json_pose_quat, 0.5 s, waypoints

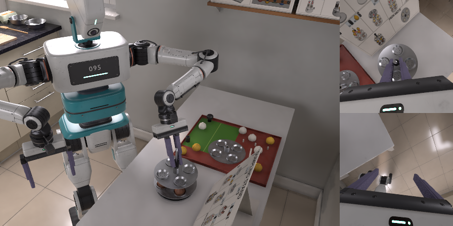R 409 -251 938, 0 0 -100, 1 -100 0, 128. L 510 192 920, 42 1 -91, 1 -100 0, 20. Base. Camera 1292 -236 1758, -74 37 -56, 44 90 2
{"right": {"position": [0.409, -0.251, 0.938], "rotation": [0.000, -1.000, -0.004, 0.001], "gripper": 0.128}, "left": {"position": [0.510, 0.192, 0.920], "rotation": [0.002, -0.976, -0.005, -0.216], "gripper": 0.020}, "base": [0.000, 0.000, 0.000]}

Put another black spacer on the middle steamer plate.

{"left": {"position": [0.511, 0.192, 0.915], "gripper": 0.015}}
